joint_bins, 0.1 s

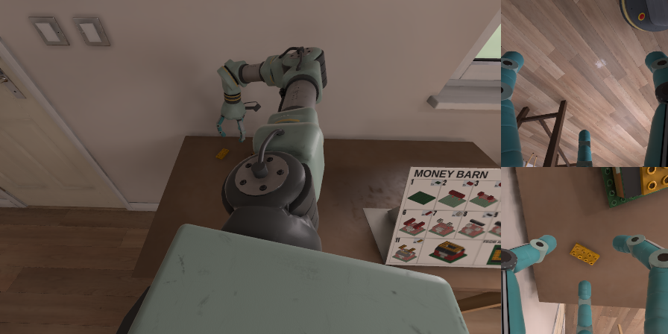R joints 72 98 -93 74 -106 84 53, 246 -724 876, 0 0 -100, 23 97 0, 74, tips 0 -45 147, 39 23 147, -39 23 146. L joints 110 39 66 113 -70 -115 -28, 52 607 1085, 0 0 -100, 0 -100 0, 142, tips 0 82 147, 71 -41 147, -71 -41 147. Torso joints 368. Base. Head -78 47. Camera 43 -78 1402, 14 -66 -73, -98 -21 0

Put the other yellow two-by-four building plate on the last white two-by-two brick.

128 128 128 128 128 128 128 133 128 128 128 128 128 128 128 128 128 128 128 128 128 128 128 128 255 128 128 128 128 128 128 128 128 128 128 142 131 126 128 128
